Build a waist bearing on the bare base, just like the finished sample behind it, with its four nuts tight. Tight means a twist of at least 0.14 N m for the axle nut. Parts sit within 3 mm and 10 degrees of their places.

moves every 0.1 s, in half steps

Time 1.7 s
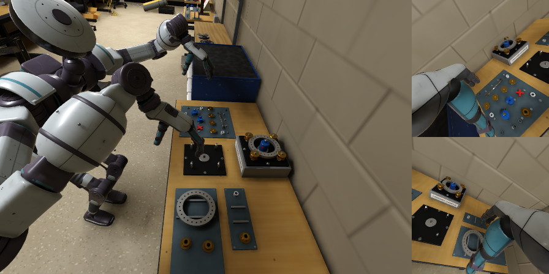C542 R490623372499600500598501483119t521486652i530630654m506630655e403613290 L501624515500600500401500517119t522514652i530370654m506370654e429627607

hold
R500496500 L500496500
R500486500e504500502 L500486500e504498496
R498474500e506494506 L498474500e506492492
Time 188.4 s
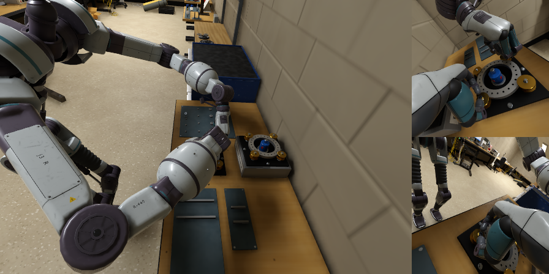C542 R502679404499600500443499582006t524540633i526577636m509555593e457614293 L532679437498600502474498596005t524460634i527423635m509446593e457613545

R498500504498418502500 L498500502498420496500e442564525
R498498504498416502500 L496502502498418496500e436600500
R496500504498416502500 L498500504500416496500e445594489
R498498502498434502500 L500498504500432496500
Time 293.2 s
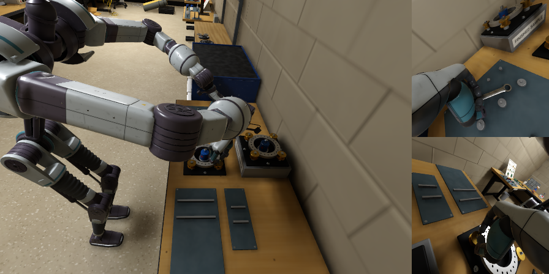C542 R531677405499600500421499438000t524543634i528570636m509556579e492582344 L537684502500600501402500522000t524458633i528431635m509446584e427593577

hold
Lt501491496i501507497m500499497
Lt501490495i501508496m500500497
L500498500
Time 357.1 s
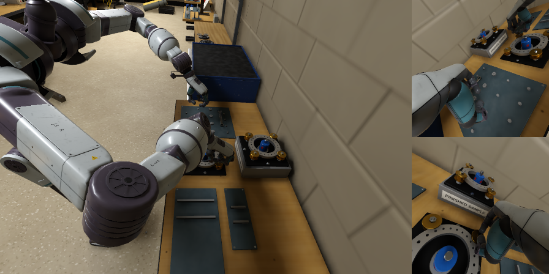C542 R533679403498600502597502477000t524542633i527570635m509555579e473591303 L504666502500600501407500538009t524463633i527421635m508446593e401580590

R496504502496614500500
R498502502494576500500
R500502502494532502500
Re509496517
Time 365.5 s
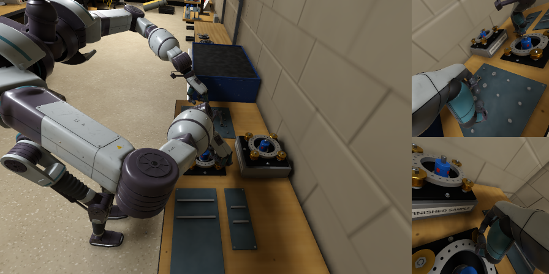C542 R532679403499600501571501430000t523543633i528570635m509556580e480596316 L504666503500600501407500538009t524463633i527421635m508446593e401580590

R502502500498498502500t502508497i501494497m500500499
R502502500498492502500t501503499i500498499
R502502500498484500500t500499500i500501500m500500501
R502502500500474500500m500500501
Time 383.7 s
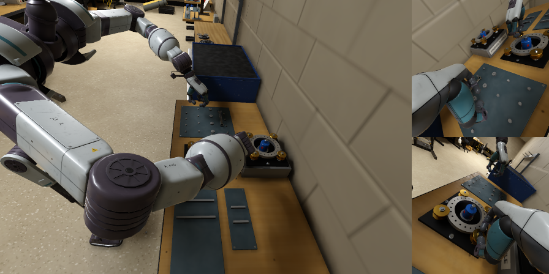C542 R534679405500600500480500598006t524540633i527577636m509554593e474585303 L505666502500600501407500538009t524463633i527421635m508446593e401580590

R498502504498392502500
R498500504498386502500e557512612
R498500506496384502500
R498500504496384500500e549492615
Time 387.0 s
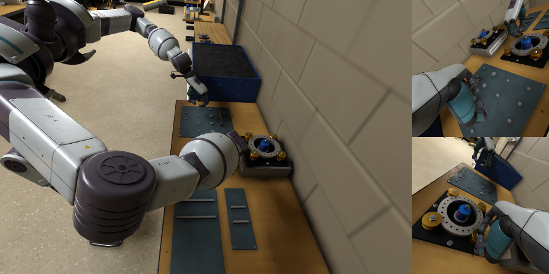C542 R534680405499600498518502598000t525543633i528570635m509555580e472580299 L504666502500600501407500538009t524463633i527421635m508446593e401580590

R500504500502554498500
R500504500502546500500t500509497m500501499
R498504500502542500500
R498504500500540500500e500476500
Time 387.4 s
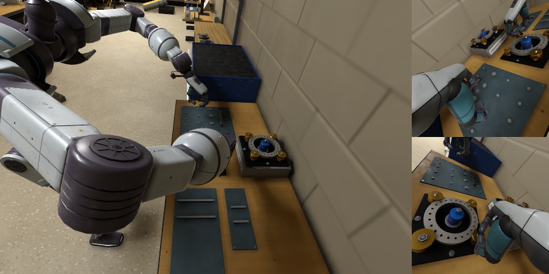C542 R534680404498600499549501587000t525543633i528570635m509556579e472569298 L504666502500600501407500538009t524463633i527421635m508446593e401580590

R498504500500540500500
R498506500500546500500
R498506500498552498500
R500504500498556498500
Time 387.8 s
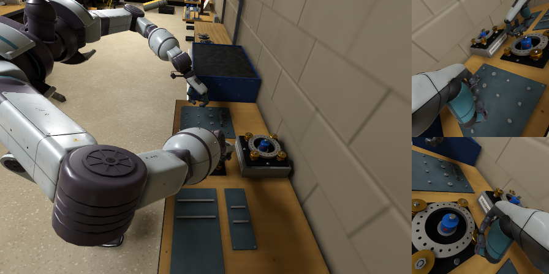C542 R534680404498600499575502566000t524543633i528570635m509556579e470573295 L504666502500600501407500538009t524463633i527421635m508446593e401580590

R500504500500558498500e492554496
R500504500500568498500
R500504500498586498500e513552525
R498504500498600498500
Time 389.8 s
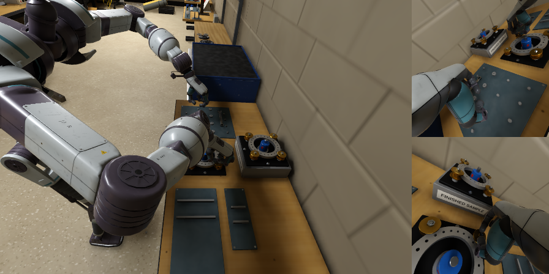C542 R533680404499600498599501487006t523539633i528574635m509556579e475590305 L505666503500600501407500538009t524463633i527421635m508446593e401580590

R504498498502392500500
R502500500504398502500t500499500i499502500m500499505e467450446
R502500500504410502500t500502500m500498509
R504498500504426500500m500498509
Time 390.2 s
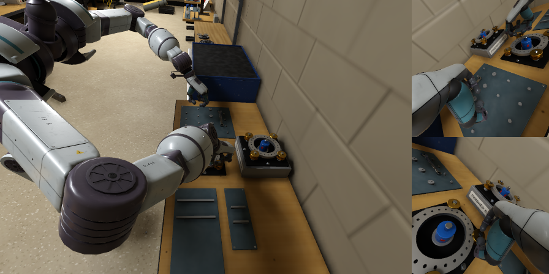C542 R533680404499600498585502552007t523538633i527576635m509554585e469580295 L505666502500600501407500538009t524463633i527421635m508446593e401580590

R502500502504438502500m500500507e504450500
R502500502504442502500m500500505
R504498502502448502500
R502502500502454502500t501500500m500500503e522446529
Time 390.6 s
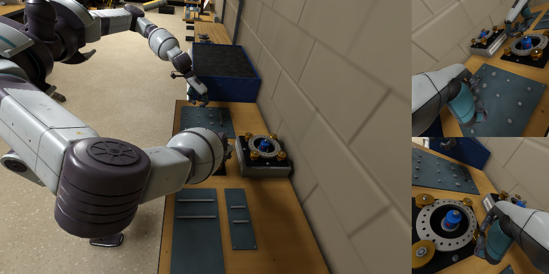C542 R534680404499600498559502581006t524539633i527576635m509554591e471570297 L505666502500600501407500538009t524463633i527421635m508446593e401580590

R504498500502458500500e513474517
R502498502502460500500e500520500
R500502502500462502500e491558487
R500500500500462502500
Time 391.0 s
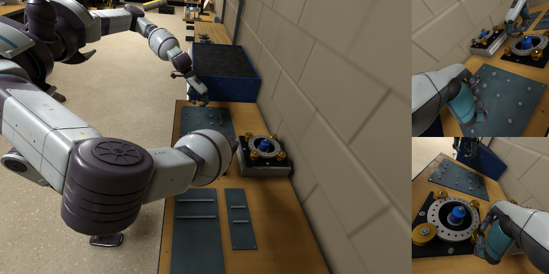C542 R534680405499600499535501594006t524539633i527576635m509554593e472571298 L505666502500600501407500538009t524463633i527421635m508446593e401580590

R500502500500454502500
R502498504502442500500
R500500506502434502500
R500502504500426502500e525544544
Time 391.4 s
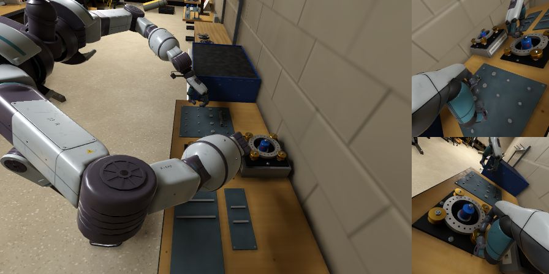C542 R534680405499600500494500600006t524539633i527576635m509554593e472583299 L504666502500600501407500538009t524463633i527421635m508446593e401580590

R500500504500410502500
R500500506498396500500e551524589
R500500506498388500500e556512608
R498500506496386502500
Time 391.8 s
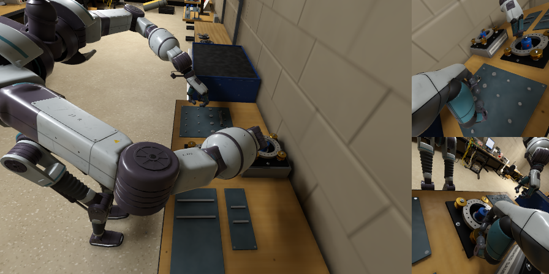C542 R534680406500600501428499570006t524539633i527576635m509554593e480589314 L505666502500600501407500538009t524463633i527421635m508446593e401580590

R496502504496384502500e551496617
R496502502496382502500
R498498500494382500500e538478600
R496500500494394500500
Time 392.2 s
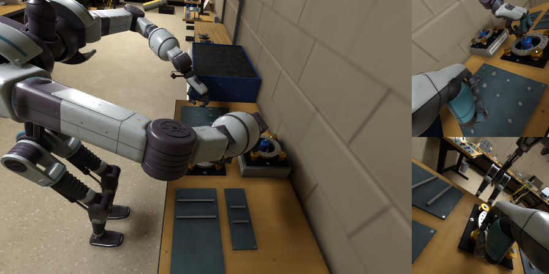C542 R532680406499600502400499495006t524539633i527576635m509554593e488588335 L505666502500600501407500538009t524463633i527421635m508446593e401580590

R500498500494434500500
R500498498494474500500
hold
hold
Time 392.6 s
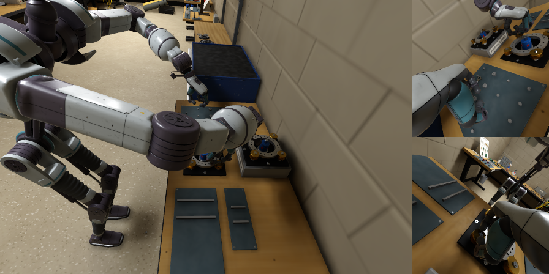C542 R532680406499600500403499475006t524539633i527576635m509554593e490587341 L505666502500600501407500538009t524463633i527421635m508446593e401580590

hold
hold
Rt500504500i500496500
Rt500505500i500495500
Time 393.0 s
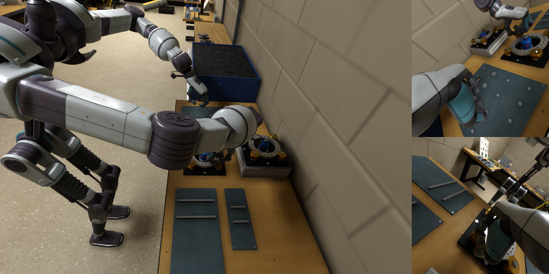C542 R532680406499600499403499475003t524541633i527575635m509554593e490586341 L505666503500600501407500538009t524463633i527421635m508446593e401580590

Ri500495500
Rt500504500i500500499
Ri500501500
Rt500499500
Rt500501499i501496499m500500499
Ri501495498m500500497
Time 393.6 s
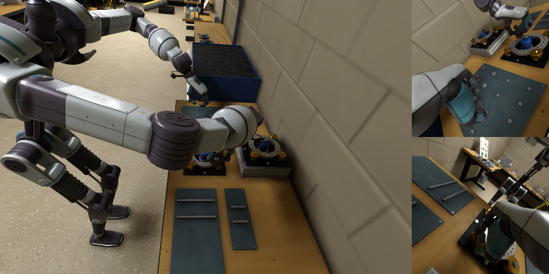C542 R532680406499600499403499475000t524544633i527574635m509554593e490586341 L505666502500600501407500538009t524463633i527421635m508446593e401580590

R500502500500530498500t500502498m500500496e497502486
R502502500500574498500t500503498i500495498m500500496
R504502500500606500500m500500496e476516428
R504502498502616500500i501495498m500500496
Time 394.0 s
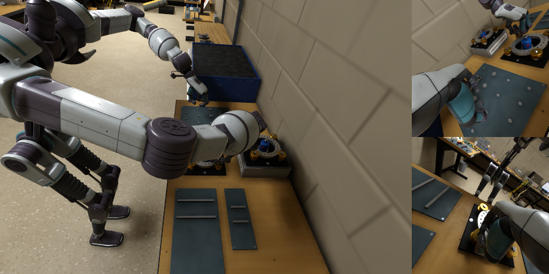C542 R532680406500600498402500518000t524544632i527572635m509554588e488588334 L504666503500600500407500538009t524463633i527421635m508446593e401580590

R506502498502618498500t501505498i501495498m500500496e458508395
R504502498504618498500i501494498m500500497e451500387
R504502498504616498500t501506498m500500497
R504504496504612500500t501507497i501493497m500501497e446488397
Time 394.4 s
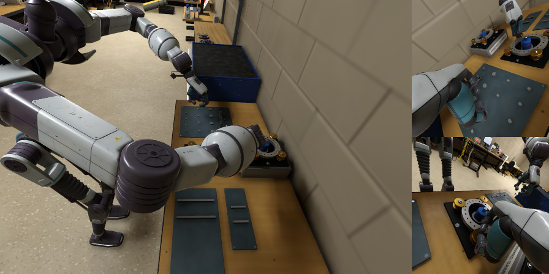C542 R534680406499600497447502585000t524544633i527571635m509554584e479588313 L504666502500600501407500538009t524463633i527421635m508446593e401580590

R502504496504602500500
R502504498504586498500t501508497m500501497e462468434
R500504498504574498500
R500504498502566498500
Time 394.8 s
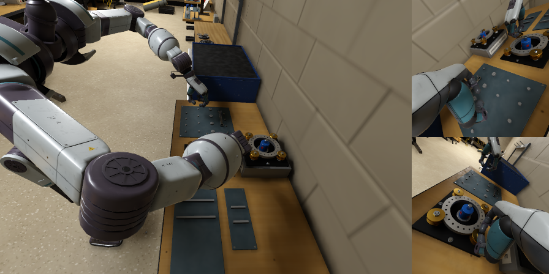C542 R534680405498600498508502600000t525544633i527571635m509556580e472581299 L504666502500600501407500538009t524463633i527421635m508446593e401580590

R500504500502558498500e493444484
R500504500502548498500
R500504500500544498500
R500504500500542500500e500472500
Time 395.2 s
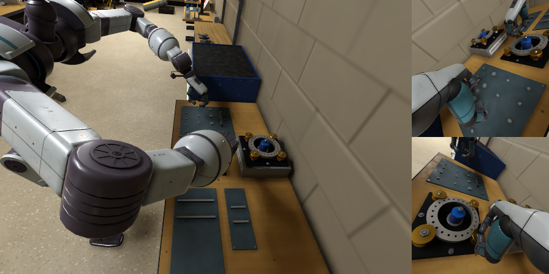C542 R534680404499600499543502590000t525543633i527570635m509556580e472570298 L504666502500600501407500538009t524463633i527421635m508446593e401580590

R500504502500542500500
R498506500500544500500
R498506502500550498500
R498504502500556498500
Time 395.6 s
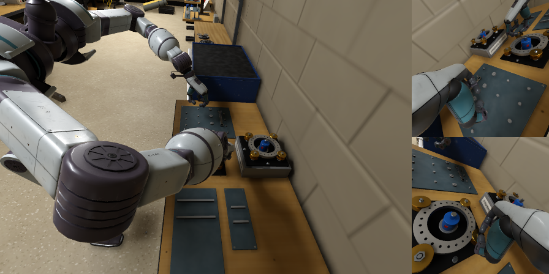C542 R534680404498600499569502572000t524543633i527570635m509556580e470573295 L504666502500600501407500538009t524463633i527421635m508446593e401580590

R500504502500558498500e488554491
R500504502498564498500
R500504500498580498500e509552519
R498504500498596498500
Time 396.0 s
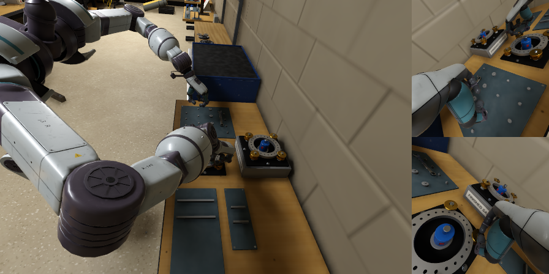C542 R534680403498600500595502532000t524543633i527570635m509556580e468583295 L504666502500600501407500538009t524463633i527421635m508446593e401580590

R498504502498608498500e536550562
R498504502498614498500
R500504504496618498500e550548597
R498506502496612500500
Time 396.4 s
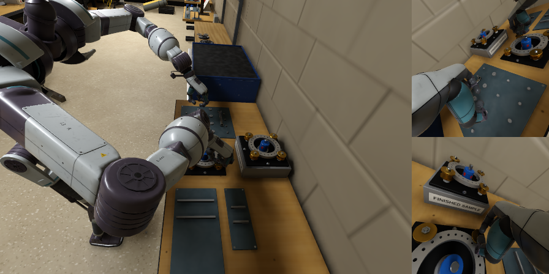C542 R532680403499600502590502456000t524543634i527570635m509556580e475593308 L504666502500600501407500538009t524463633i527421635m508446593e401580590

R500504504494572500500e532532570
R502504502
R504504500496506500500
hold
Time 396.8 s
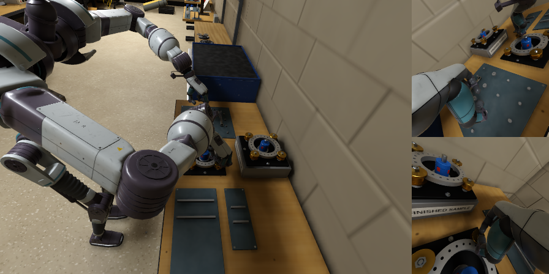C542 R532680403499600500571500430000t523543633i527570635m509556580e479597317 L504666502500600501407500538009t524463633i527421635m508446593e401580590

hold
R504504500500496502500t503507497i501496498m500500499
R504504500500490502500t501502499i500499499
R504504500500484500500t500499500i500501500m500500501
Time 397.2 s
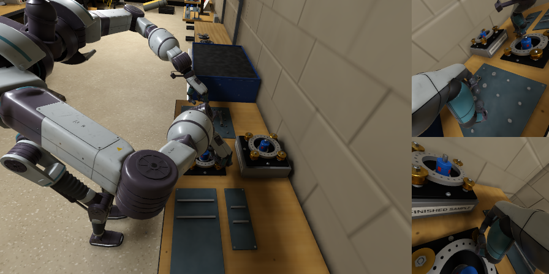C542 R532680403499600500573501432000t523543633i527570635m509556579e479597316 L504666502500600501407500538009t524463633i527421635m508446593e401580590

R504504500500474500500m500500501
R502502500500450500500t500499500i500502500e486474461
R502502498500424500500t500498500
R502500498500398500500t500496500i499503500e459454417
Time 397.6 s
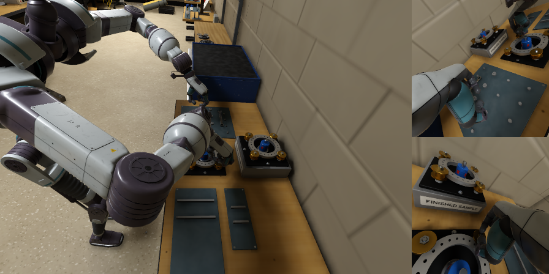C542 R533680404499600499591501459003t523541633i527572635m509556580e476593309 L505666503500600500407500538009t524463633i527421635m508446593e401580590

R504500498502384502500t500496500i499503500
R504498498502388502500e456450427
R502502498504400500500t501500500i500503500m500499505
R504498502506412500500t501502500m500499509e482450467
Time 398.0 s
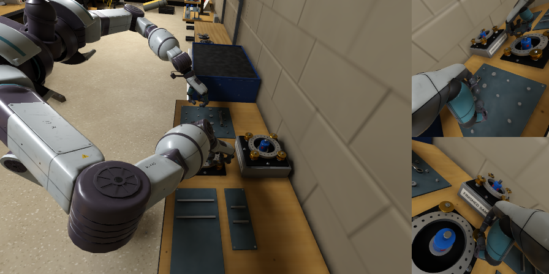C542 R533680404499600497594502534007t523537633i527575635m509555581e469583296 L505666502500600501407500538009t524463633i527421635m508446593e401580590

R502500500504432502500m500498509
R504498502504448500500m499500507
R500500500504456502500m499500504
R500500500502456502500m500501503e517444519
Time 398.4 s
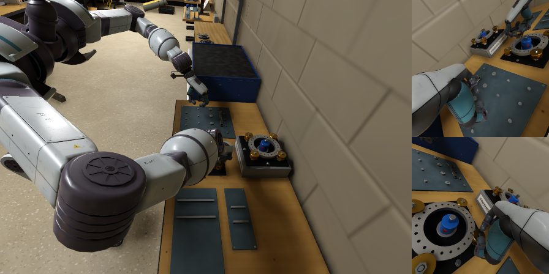C542 R534680404499600499572502569006t524540633i527577635m508554591e469575294 L505666503500600501407500538009t524463633i527421635m508446593e401580590

R502500502502456502500m500500502e526428534
R504500502500458500500
R504500500500460500500
R502500500500462502500e500526498
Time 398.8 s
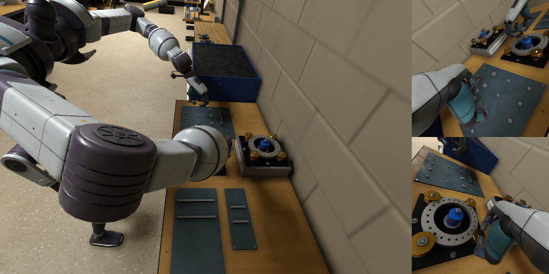C542 R534680404499600499549502587006t524540633i527577635m508554593e473565300 L505666503500600501407500538009t524463633i527421635m508446593e401580590

R502498502502462502500e489564483
R498502500502462502500e485582483
R500498500502462500500e487576489
R500500502500460500500e492574500
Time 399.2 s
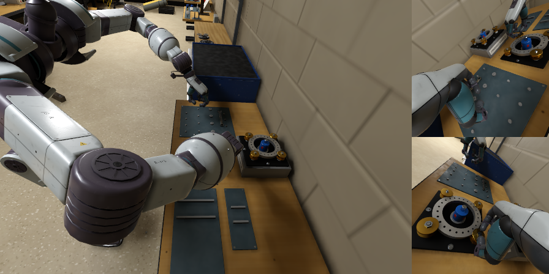C542 R534680405499600499524501597006t524540633i527577635m508554593e470578297 L505666502500600501407500538009t524463633i527421635m508446593e401580590

R500504504500448500500e497588514
R502500506500430500500e504600532
R502502504500418502500e517584553
R500504502498406502500
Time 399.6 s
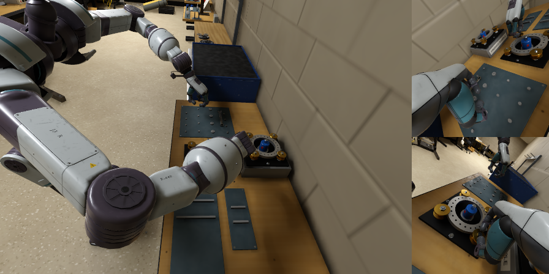C542 R534680405499600500478500597006t524540633i527577635m508554593e471596302 L504666502500600501407500538009t524463633i527421635m508446593e401580590

R500498504498394502500e556514600
R498500506498416502500
R500500506498460502500
R500500500496490502500
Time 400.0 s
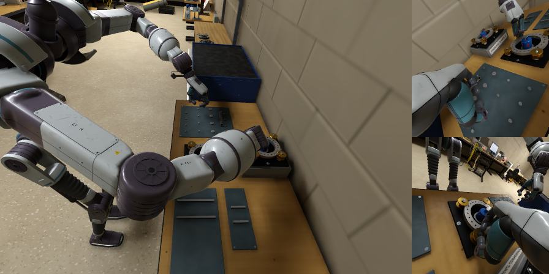C542 R534680406499600501431499572006t524540633i527577635m508554593e478599316 L505666503500600501407500538009t524463633i527421635m508446593e401580590

hold
hold
hold
Rt501504500i500497500
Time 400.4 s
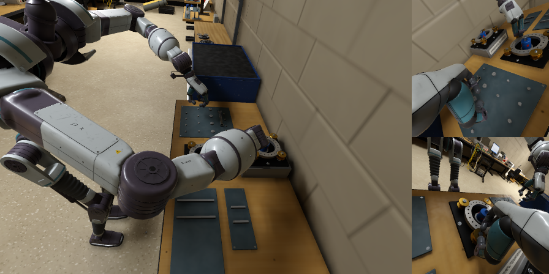C542 R534680406499600499430499572006t524540633i527577635m508554593e479598317 L505666502500600501407500538009t524463633i527421635m508446593e401580590

Rt500505500i500496500
hold
R500500500t500503500i500496500
Rt500503500i500500501
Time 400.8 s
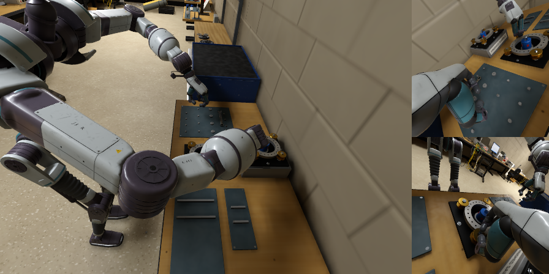C542 R534680406499600499430500572000t524545633i527573635m508554593e479598317 L504666502500600501407500538009t524463633i527421635m508446593e401580590

Ri500501500
Rt500499500i500499500
R500502500500502500500t501501498i501496498m500500498
R500502500500534498500m500500497
R502502500498580498500t501502499m500500496e460496426
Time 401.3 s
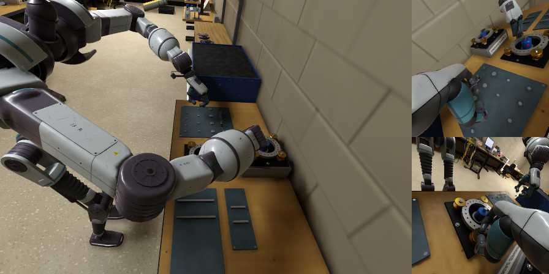C542 R534680406499600498442501582000t524544633i527571634m508554590e478599315 L505666503500600500407500538009t524463633i527421635m508446593e401580590

R500502496500602498500t500504499m500500496
R500500494502600498500i500497500m500500496e449482415
R500502496504592498500t500505498i500497499m500500496e460462430
R500502498504580498500t501506498i500496499m500500497
